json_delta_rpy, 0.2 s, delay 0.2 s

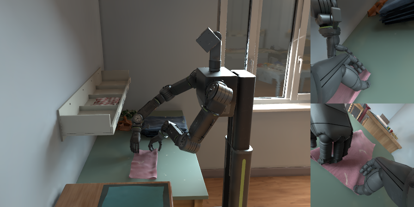R 503 -152 19, 0 0 -100, 11 99 0, 36, tips 13 15 105, 18 64 105, 3 64 105, -11 64 103, -23 66 92. L 384 -154 19, 0 0 -100, -93 36 0, 30, tips 13 -18 104, 18 -61 105, 4 -61 105, -11 -62 102, -23 -63 92. Base. Camera 425 1480 867, -3 -95 -31, -100 3 -2

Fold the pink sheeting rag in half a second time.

{"right": {"position": {"x": -0.4, "y": -0.3, "z": -3.0}}, "left": {"position": {"x": -0.5, "y": -0.3, "z": -2.8}}}
